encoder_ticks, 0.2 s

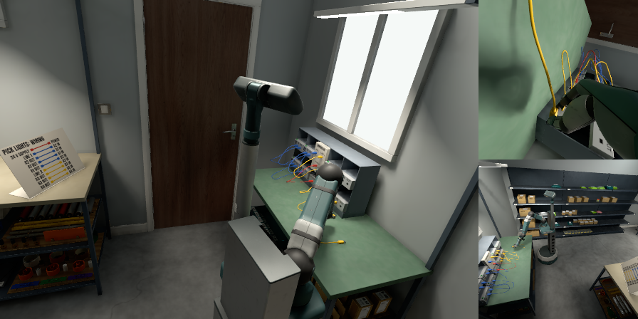R joints -34 45 104 -31 -76, 639 352 78, 85 -13 -51, 9 99 -11, 2, tips 16 36 124, 15 62 126, 6 45 63. Torso joints 637. Base. Camera -440 -445 918, 45 79 -41, 89 -45 10
1664,2561,3230,1695,1189,2,16,36,124,15,62,126,6,45,63,637,0,0,2048

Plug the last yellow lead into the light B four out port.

1661,2564,3206,1707,1207,0,17,46,121,17,52,123,6,45,63,637,0,0,2048
